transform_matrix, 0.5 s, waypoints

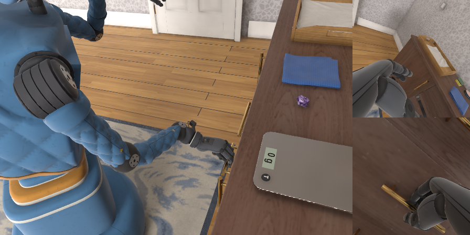R 638 -207 70, 34 -34 -88, 62 -62 48, 7, tips 17 38 124, 25 63 125, 6 59 126, -14 63 123. L 552 190 606, 33 -88 -35, -84 -44 31, 96, tips 17 13 122, 29 -106 124, 6 -107 125, -18 -107 121. Camera 238 -830 950, 24 71 -66, 91 -40 -9
right matrix: 0.705 0.621 0.343 0.638 0.709 -0.619 -0.338 -0.207 0.002 0.481 -0.877 0.070; gripper: 0.007; thumb: 0.017 0.038 0.124; index: 0.025 0.063 0.125; middle: 0.006 0.059 0.126; ring: -0.014 0.063 0.123
left matrix: 0.429 -0.843 0.326 0.552 -0.196 -0.438 -0.877 0.190 0.882 0.312 -0.353 0.606; gripper: 0.096; thumb: 0.017 0.013 0.122; index: 0.029 -0.106 0.124; middle: 0.006 -0.107 0.125; ring: -0.018 -0.107 0.121

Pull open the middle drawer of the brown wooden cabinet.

right matrix: 0.705 0.621 0.343 0.561 0.709 -0.619 -0.338 -0.130 0.002 0.482 -0.876 0.069; gripper: 0.000; thumb: 0.020 0.063 0.112; index: 0.024 0.047 0.119; middle: 0.006 0.048 0.121; ring: -0.013 0.055 0.120
left matrix: 0.429 -0.843 0.326 0.552 -0.196 -0.439 -0.877 0.190 0.882 0.312 -0.353 0.607
